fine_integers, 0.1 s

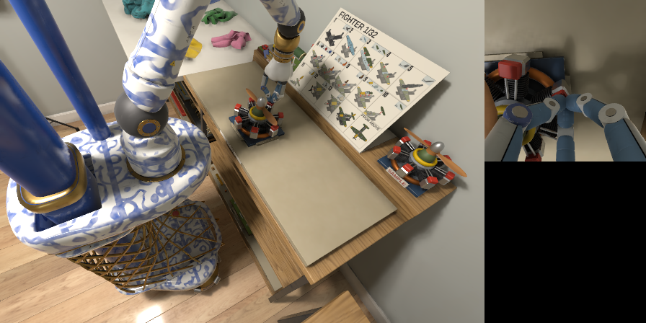R 498 77 942, 0 0 -100, 83 -55 0, 0, tips 0 -7 147, 7 4 147, -6 4 147. Base. Camera 36 -443 1451, 36 49 -80, 88 -47 10
49775,7655,94212,27636,14873,-24,0,0,-670,14721,686,423,14717,-587,398,14726,0,0,0

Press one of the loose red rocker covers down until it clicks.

49252,7384,93352,27640,14868,-28,0,0,-64,14418,-113,-35,14264,218,-38,14280,-6,-2,0
